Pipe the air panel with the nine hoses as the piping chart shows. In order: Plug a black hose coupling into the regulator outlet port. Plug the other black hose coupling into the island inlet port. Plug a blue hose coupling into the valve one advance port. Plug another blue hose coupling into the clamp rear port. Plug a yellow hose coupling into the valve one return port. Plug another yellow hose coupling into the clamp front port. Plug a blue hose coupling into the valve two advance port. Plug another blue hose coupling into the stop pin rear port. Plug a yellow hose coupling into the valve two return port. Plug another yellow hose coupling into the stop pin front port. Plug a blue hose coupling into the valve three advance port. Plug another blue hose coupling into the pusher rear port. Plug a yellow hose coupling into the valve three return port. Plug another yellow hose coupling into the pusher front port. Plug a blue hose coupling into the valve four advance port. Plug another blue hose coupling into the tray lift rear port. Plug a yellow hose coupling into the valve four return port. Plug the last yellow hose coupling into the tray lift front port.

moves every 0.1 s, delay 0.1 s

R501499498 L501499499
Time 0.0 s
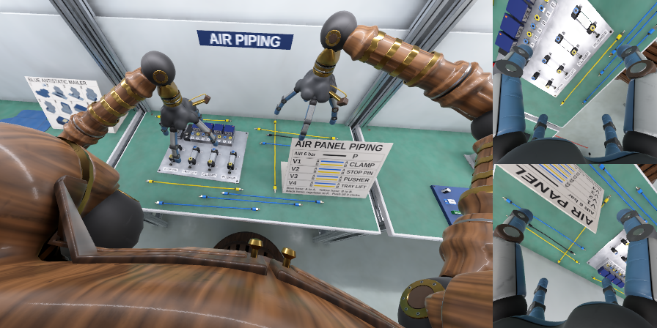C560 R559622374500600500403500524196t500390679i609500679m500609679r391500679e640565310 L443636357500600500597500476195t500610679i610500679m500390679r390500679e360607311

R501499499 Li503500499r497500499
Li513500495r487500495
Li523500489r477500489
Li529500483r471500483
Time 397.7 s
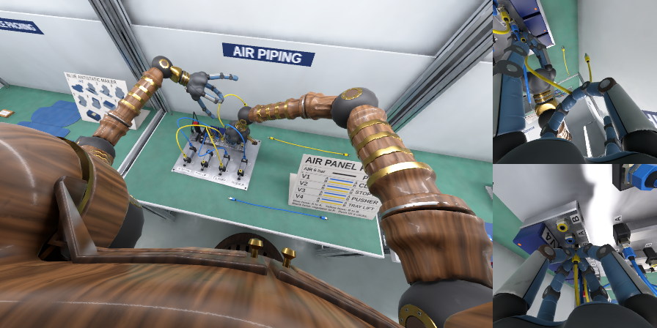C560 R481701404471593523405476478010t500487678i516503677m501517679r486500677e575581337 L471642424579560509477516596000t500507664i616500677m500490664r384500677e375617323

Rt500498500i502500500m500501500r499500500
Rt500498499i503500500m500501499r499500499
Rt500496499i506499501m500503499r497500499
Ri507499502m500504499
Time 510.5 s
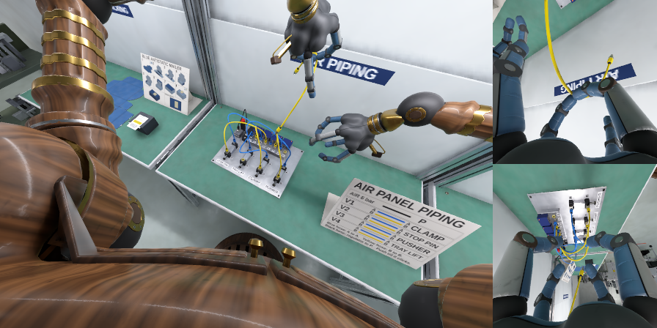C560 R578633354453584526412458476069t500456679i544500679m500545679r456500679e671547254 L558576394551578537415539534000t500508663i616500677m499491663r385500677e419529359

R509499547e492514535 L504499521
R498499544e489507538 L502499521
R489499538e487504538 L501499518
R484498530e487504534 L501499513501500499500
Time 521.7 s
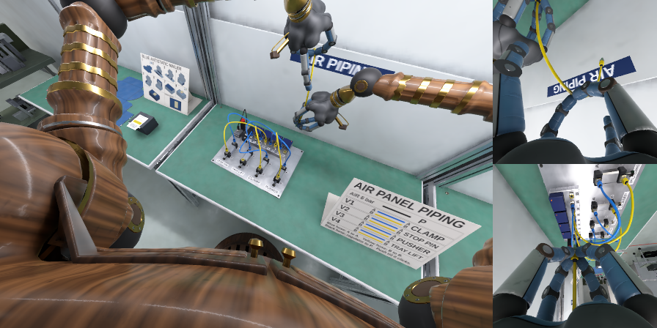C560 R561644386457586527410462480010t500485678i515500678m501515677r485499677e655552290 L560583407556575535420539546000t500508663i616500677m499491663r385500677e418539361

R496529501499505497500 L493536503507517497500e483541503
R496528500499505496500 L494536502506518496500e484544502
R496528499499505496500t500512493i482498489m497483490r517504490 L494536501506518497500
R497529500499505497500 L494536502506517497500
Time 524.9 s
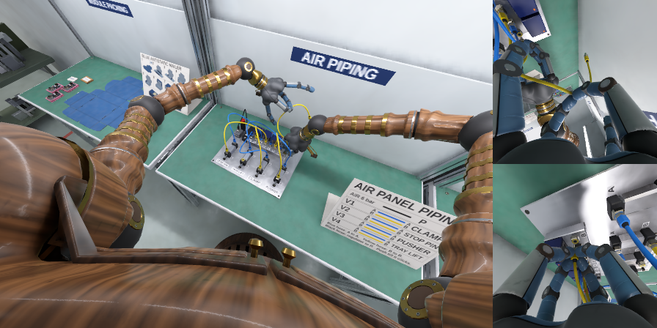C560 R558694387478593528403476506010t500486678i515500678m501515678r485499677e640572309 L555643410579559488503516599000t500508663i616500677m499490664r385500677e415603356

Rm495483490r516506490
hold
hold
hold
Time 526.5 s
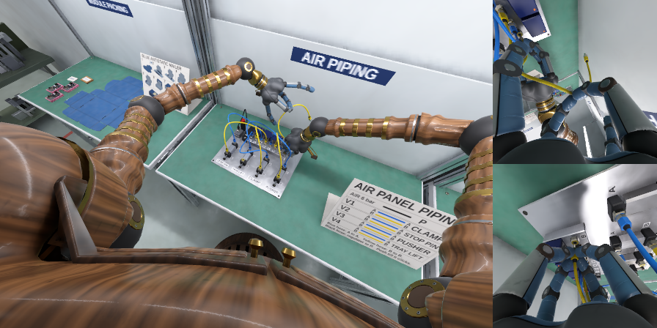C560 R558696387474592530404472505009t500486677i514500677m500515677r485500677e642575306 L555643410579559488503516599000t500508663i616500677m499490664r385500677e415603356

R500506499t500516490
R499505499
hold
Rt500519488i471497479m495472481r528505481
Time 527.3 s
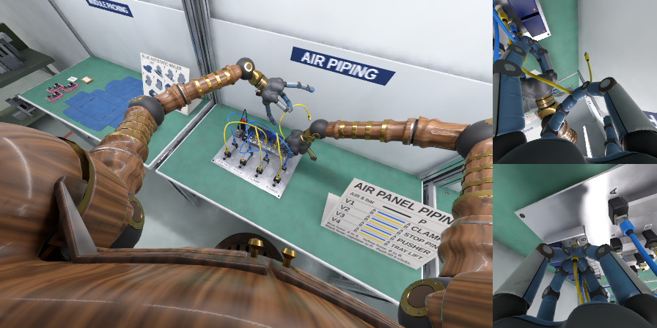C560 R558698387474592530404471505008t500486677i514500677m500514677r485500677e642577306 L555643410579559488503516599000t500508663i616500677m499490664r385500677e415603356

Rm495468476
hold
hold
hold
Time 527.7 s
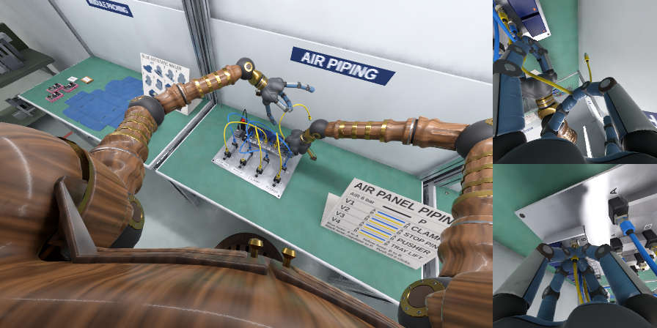C560 R558698388474592530404471505008t500486677i514500677m500514677r485499677e642577306 L555643410579559488503516599000t500508663i616500677m499490664r385500677e415603356

Rt500522485i466496474m495467476r532506476
hold
hold
hold
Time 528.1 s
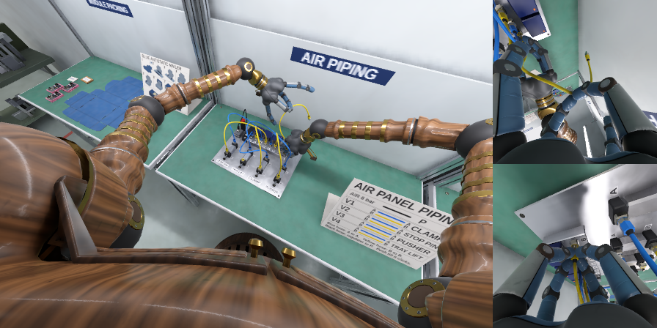C560 R558698387474592530404471505008t500486677i514500677m500514677r485500677e642577306 L555643410579559488503516599000t500508663i616500677m499490664r385500677e415603356

hold
hold
hold
hold
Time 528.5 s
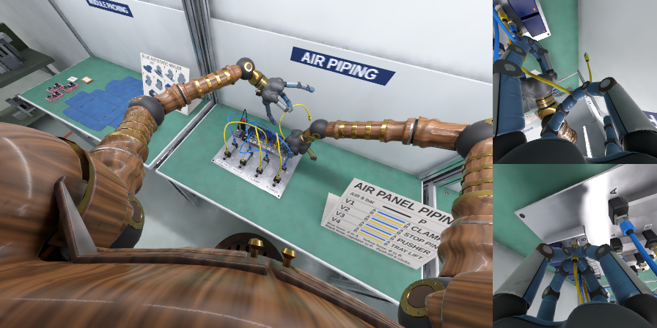C560 R558698387474592530404471505008t500486677i514500677m500514677r485500677e642577307 L555643410579559488503516599000t500508663i616500677m499490664r385500677e415603356

hold
R499506498t500523484i465496472m494466474r534506475e496504503
R499511498t500524483i464496471m494465473r535506474e495506504
R499514499
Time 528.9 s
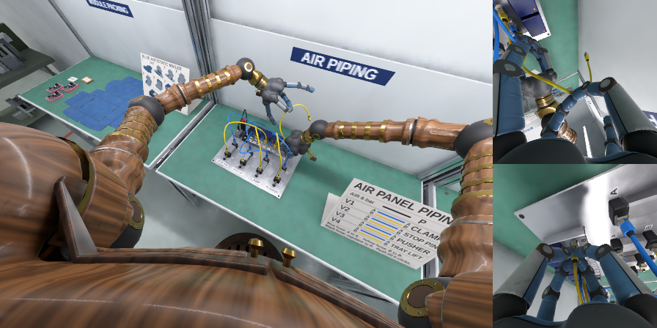C560 R558699388474592530404471505008t500487677i514500677m500514677r485500677e642577307 L555643411580559488503516599000t500508663i616500677m499490664r385500677e415603356

R499517498m495464473
R499515499i465499473m500464472r536500472
R499511499m500463472
R499506499
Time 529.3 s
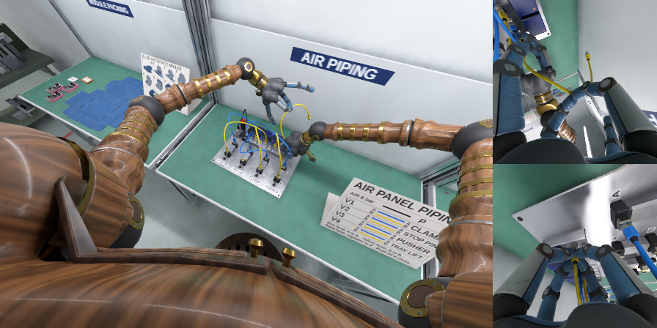C560 R559700388474592530404471505008t500488676i513502676m500515677r485500677e641579308 L555643411580559488503516599000t500508663i616500677m499490664r385500677e416603357

R499501498
R499501498
hold
hold
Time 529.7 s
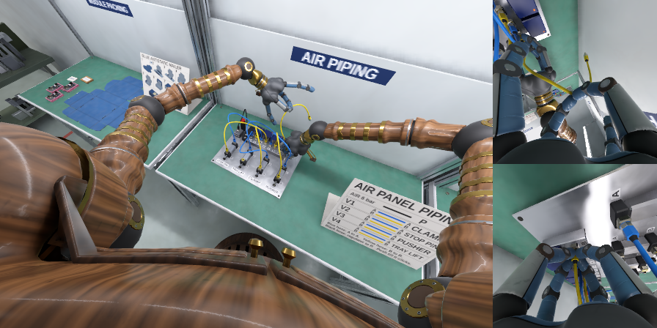C560 R559700387474592530404471505008t500488676i513502676m501515677r486499677e641578307 L555643410580559488503516599000t500508663i616500677m499490664r385500677e415603356

hold
hold
hold
hold
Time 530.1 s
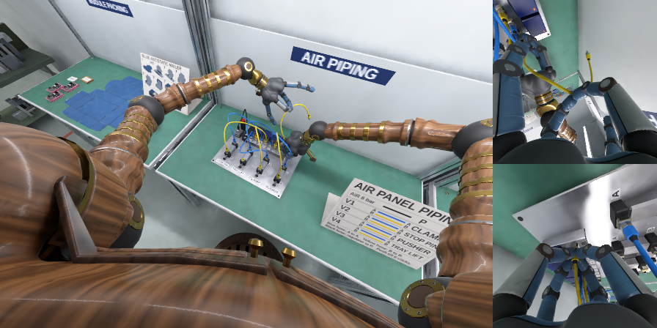C560 R559700387474592530404471505008t500488676i513502676m501515677r486499677e641578307 L555643410579559488503516599000t500508663i616500677m499490664r385500677e415603356

hold
hold
hold
hold
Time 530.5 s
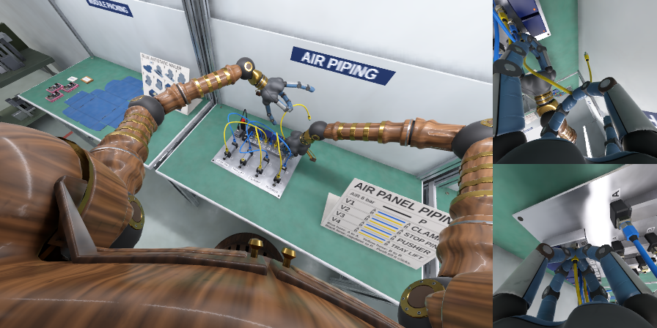C560 R559700387474592530404471505008t500488676i513502676m501515677r486499677e641578307 L555643410580559488503516599000t500508663i616500677m499490664r385500677e415603356

hold
Rt500518489i473499481m499471480r528501481
Rt500506497i490499495m500489495r510500495
Rt500499500i501500500m500501500r499500500
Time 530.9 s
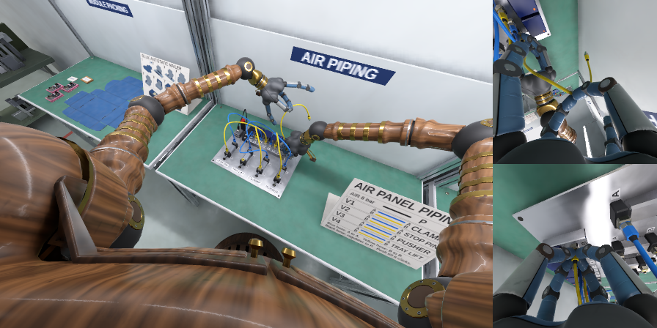C560 R559700387474592530404471505009t500487677i514502677m501515678r485499677e641578307 L555643410580559488503516599000t500508663i616500677m499490664r385500677e415603356

hold
R499502499t500498499i501500499m500501499r499500499
Rt500498499i502500499m500501499r499500499
hold
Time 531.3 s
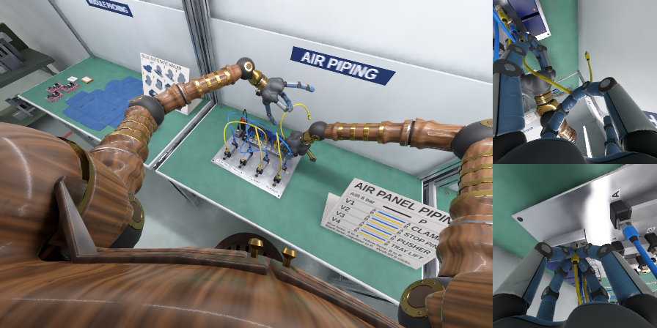C560 R558700387474592530404471505014t500485676i516502676m501518678r483499677e641578307 L555643410579559488503516599000t500508663i616500677m499490664r385500677e415603356

Rt500499500i502499500m500501500r499500500
hold
Ri500500501
R499498498
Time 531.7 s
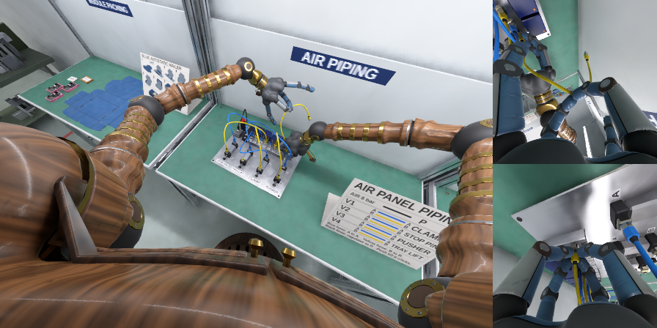C560 R558701387474592530404471505015t500484676i518502676m501518678r482499677e641578307 L555643410580559488503516599000t500508663i616500677m499490664r385500677e415603356

R500493497
R502488496
R507483495
R512482493t500499501i501500500m500501500e508484494
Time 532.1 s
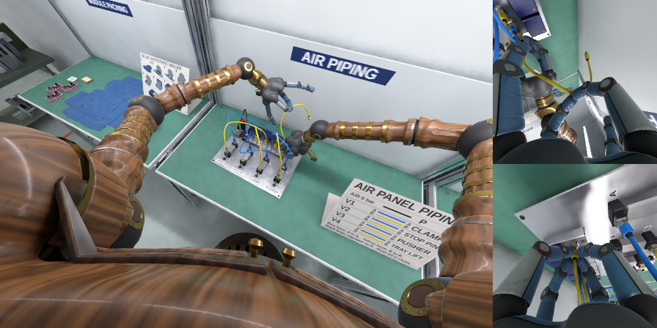C560 R560696386474592530404471505016t500484676i517502677m501519678r481499677e643575305 L555643410580559488503516599000t500508663i616500677m499490664r385500677e415603355

R514485493t500497502i503499501m499502501r498501501
R512490495t500496502m499501500
R508495498i503498501m498500499r497501501
Rt500498501i502499501m499500500
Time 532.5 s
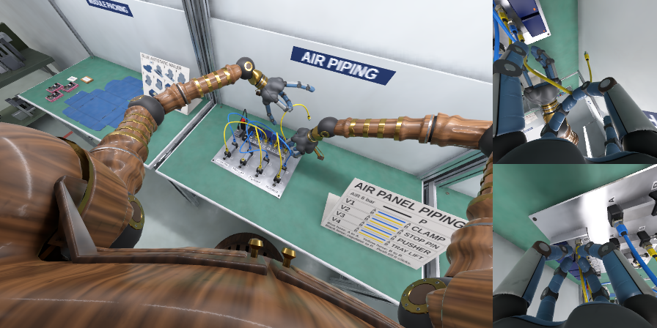C560 R565691385474592530404471505022t500480678i520501678m500521679r480500678e647570302 L555643410580559488503516599000t500508663i616500677m499490664r385500677e415603356

Ri502499501
hold
R499499498t500499500
hold
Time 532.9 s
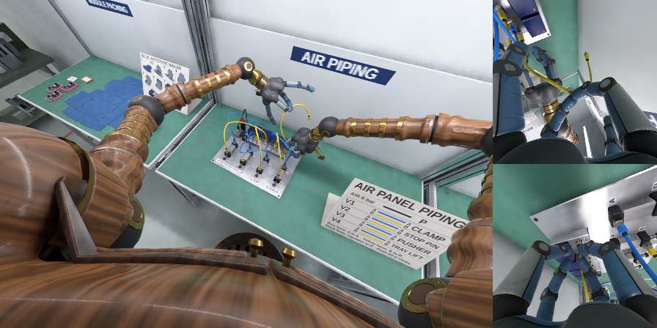C560 R565691385474592530404471505023t500479679i521500678m500522679r479500678e647570302 L555643410580559488503516599000t500508663i616500677m499490664r385500677e415603356

hold
hold
R511498498501499499500t500497500i504500500m500503500r497500500 L500498498501502499500
R524496498501497498500t500491500i509500500m500509500r491500500 L501498497502504499500
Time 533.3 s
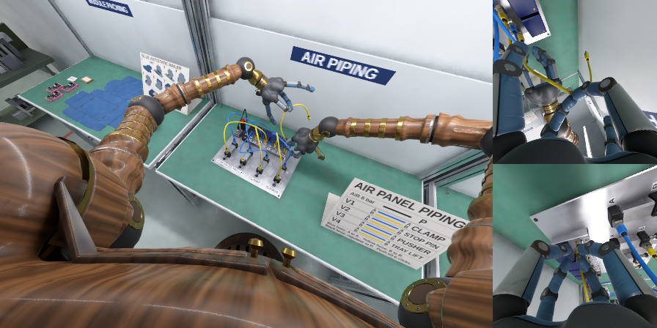C560 R567691384474592530404472504025t500478679i522500678m500522679r478500678e648570301 L555643410580559487504516599000t500508663i616500677m499490664r385500677e415603355

R539494497500496497500t500486501i514500501m500514500r486500501e510488489 L503497495502506499500
R549493496500495497500t500486500i514500500m500514500r485500500e513486484 L504496493503508498500e512500503
R553492497501495497500i510500500m500510500r490500500e515490480 L503496493503509498500e513499502
R552490498501495496500r495500500e514493480 L503496494503508498500
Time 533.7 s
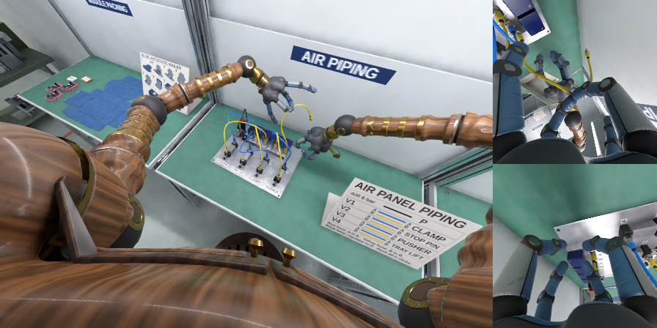C560 R587689384476593529403476497055t500462679i536500678m500536679r463500678e654564293 L556642408579558481516511598000t500507663i616500677m499490664r385500677e418603356

R543485500500494495500t500499500e509491486 L503497494503508498500e509503500
R531475505500493494500e503486495 L502496495503508498500
R516463512501491493500e498479501 L501497495502507499500
R504454516501490493500e493474507 L500497497501505499500
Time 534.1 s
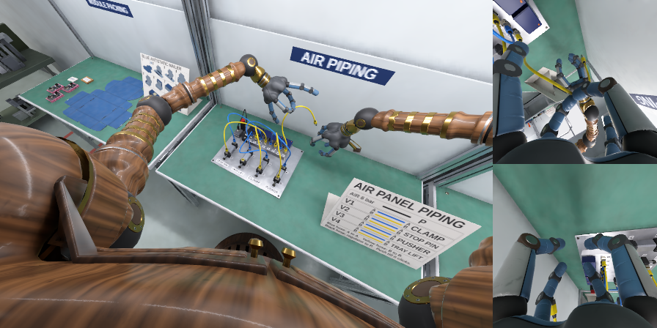C560 R601678387481594528402484486058t500461679i539500679m500539679r462500679e657556289 L557641406578557474527507596000t500507663i616500677m498490664r385500677e421604357

R497450517501490492500e488470512 L499498498
R496450517501490492500e487472512
R496459514500491494500e489481510 L499499498501500500500
R498471510500494496500
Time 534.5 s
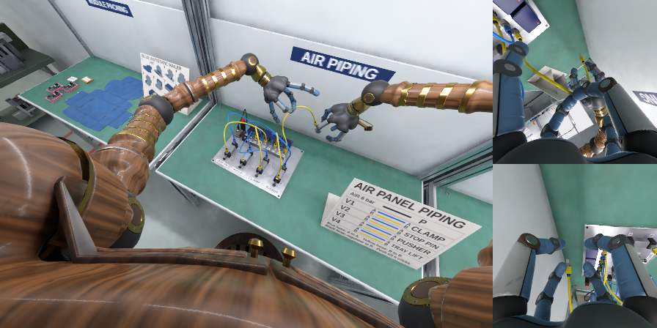C560 R601658394487595527404495471058t500461679i539500679m500539679r462500679e653542291 L558640406578557473529506595000t500507663i616500677m498490664r385500677e423603357

R499485505500497497500
hold
hold
hold
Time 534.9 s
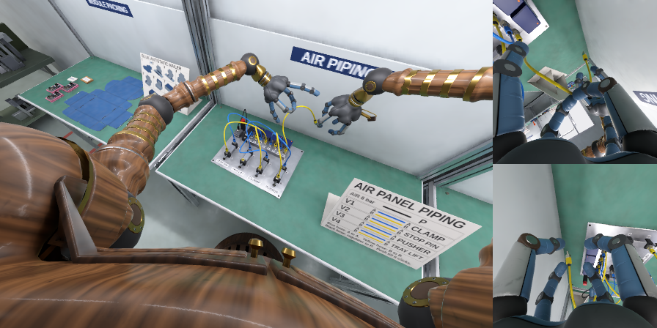C560 R601654395489596526405498468058t500461679i539500679m500539679r462500679e651540292 L558640406578557473529506595000t500507663i616500677m498490664r385500677e422603357

hold
hold
R499499499
L498500499
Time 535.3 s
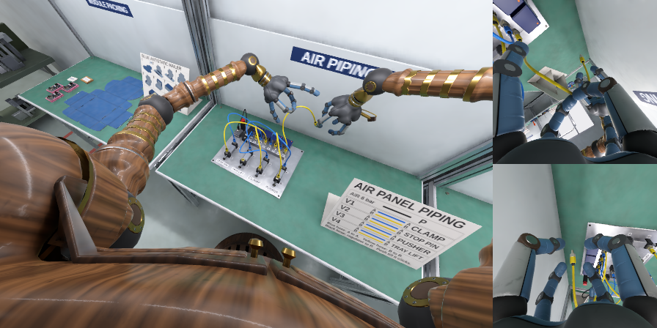C560 R601654395489596526405498469058t500461679i539500679m500539679r462500679e652541292 L558640406578557473529506595000t500507663i616500677m498490664r385500677e422603357

hold
hold
hold
hold
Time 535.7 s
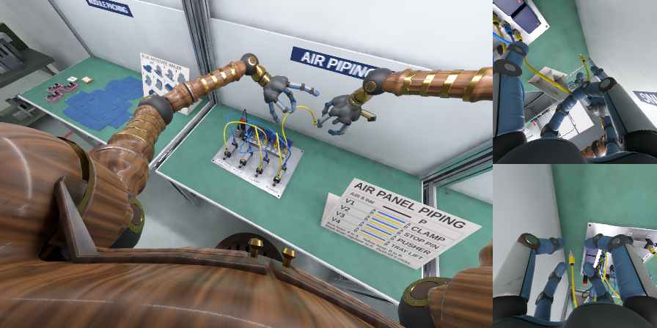C560 R601654395489596526405497469058t500461679i539500679m500539679r462500679e652541292 L558640406578557473529506595000t500507663i616500677m498490664r385500677e422603357

hold
hold
hold
hold
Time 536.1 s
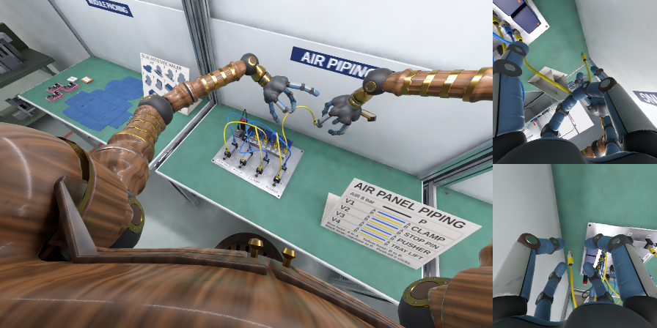C560 R601654395489596526405497469058t500461679i539500679m500539679r462500679e652541292 L558640406578557473529506595000t500507663i616500677m498490664r385500677e422603357

hold
R488503508503500498500t500501500i499500500m500498500r501500500
R478507517505501495500t500502499i497500499m500496499r503500499
R475509519505501494500t500508497i489500496m500489496r511500496e476502530 L498499499
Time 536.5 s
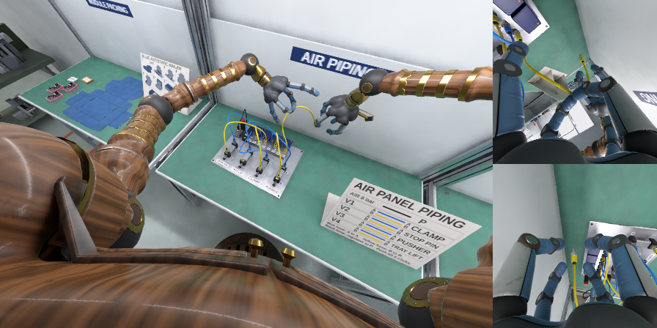C560 R596656400492595530405502469056t500462679i538500678m500537679r463500678e648541297 L557640406577557473529506595000t500507663i616500677m498490664r385500677e422603358

R478510518504500495500t500501500i499500500m500498500r501500500e477503527
R484511513503500497500t500505499i493500498m500492498r507500498
R491512508t500497502i505500502m500505502r495500502
R497507503r496500502
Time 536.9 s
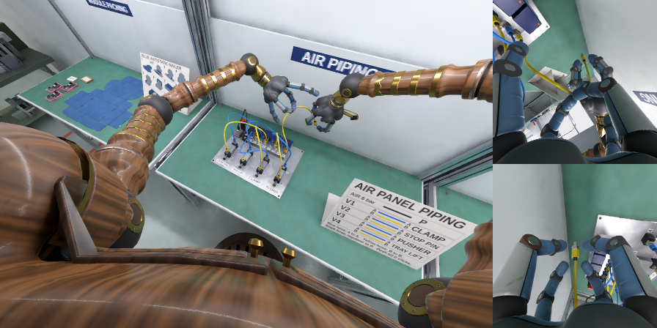C561 R591661405496594533405507470045t500466677i532500677m500531677r468500677e642541304 L558640405578557473529506595000t500507663i616500677m498490664r385500677e423603357

Ri505500502
hold
hold
hold
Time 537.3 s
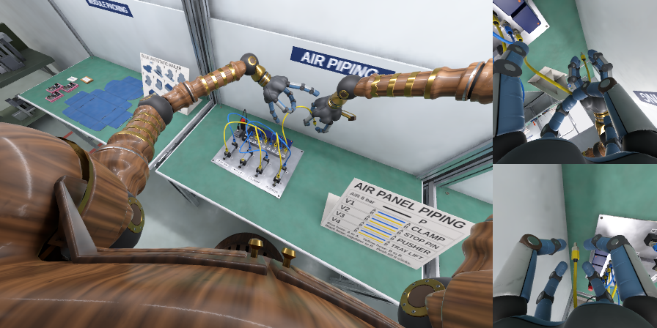C560 R590662406496594534405507470053t500463679i537500679m500536678r464500679e641543305 L557640405578557473529506595000t500507663i616500677m498490664r385500677e422603357

Rt500503500i497500500m500497500r503500500
Rt500509500i492500500m500492500r509500500
Rt500512500i488500500m500489500r512500500
Rt500512500i488500500m500488500r513500500
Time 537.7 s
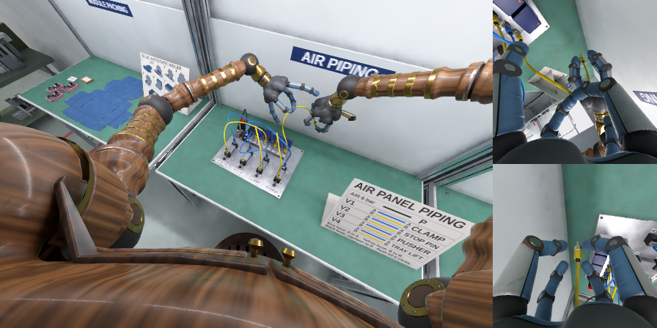C560 R590662406496594534405507470039t500471679i530500679m500530679r470500679e641543305 L557640405578557473529506595000t500507663i616500677m498490664r385500677e422603357

Rt500512500i488500500m500488500r513500500
Rt500512500i488500500m500488500r513500500
Rt500503499i496500498m500496498r505500498
Rt500509495i486500493m500487493r514500492
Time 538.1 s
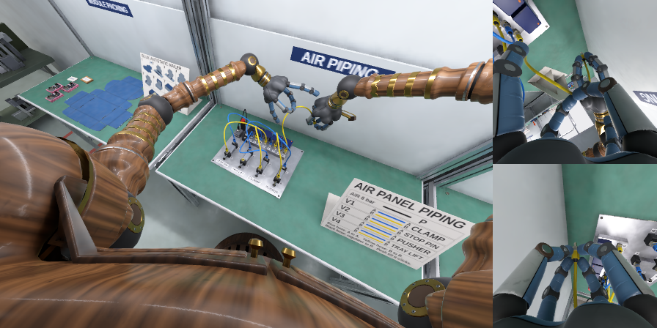C560 R590662406496594534405507470015t500484679i518500679m500518679r484500680e641543305 L557640405578557473529506595000t500507663i616500677m498490664r385500677e422603357

Rt500514491i479500487m500479487r521500487
Rt500518490i475500486m500476486r524500486
Ri477499486
Ri477498486m498478487r522501486
